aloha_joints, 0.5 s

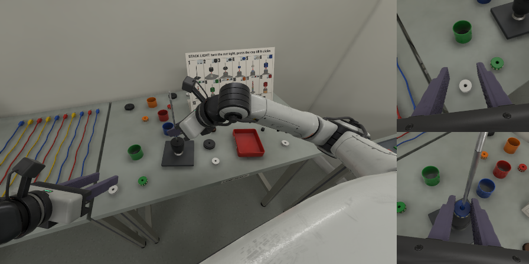R joints 48 48 -48 129 -134 75 -144, 503 -117 135, 61 36 -71, 50 -87 0, 27. L joints 103 58 -125 136 32 -42 71, 451 125 81, 58 -40 -71, -57 -82 0, 50. Torso joints 324. Base. Head -25 46. Camera 143 -34 495, 63 -30 -72, -43 -90 0
[1.799, 1.018, -2.180, 2.373, 0.556, -0.741, 1.231, 0.39, 0.830, 0.836, -0.845, 2.255, -2.339, 1.313, -2.515, 0.21, 0.324, 0.000, 0.000, 0.000, -0.442, 0.799]

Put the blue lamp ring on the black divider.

[1.799, 1.018, -2.180, 2.373, 0.556, -0.741, 1.231, 0.39, 0.767, 0.846, -0.878, 2.240, -2.410, 1.244, -2.516, 0.19, 0.324, 0.000, 0.000, 0.000, -0.442, 0.799]
